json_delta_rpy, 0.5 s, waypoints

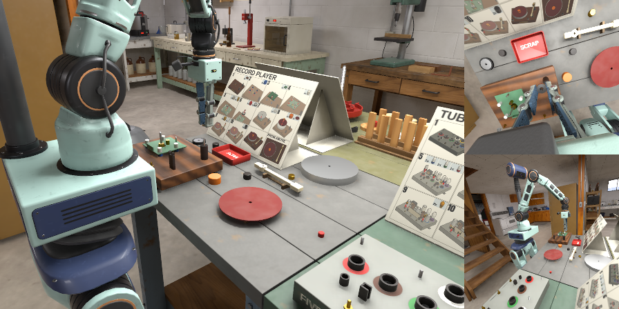R 414 205 166, 0 0 -100, 0 -100 0, 23. Base. Camera -134 -642 487, 56 73 -40, 79 -61 0

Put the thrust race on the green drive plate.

{"arm": {"position": {"x": -87.7, "y": 137.7, "z": -6.0}, "rotation": {"roll": 0.1, "pitch": 0.5, "yaw": 0.0}, "grip": 0.00}, "base": {"forward": 0.0, "left": -0.1, "turn_left": 0.0}}
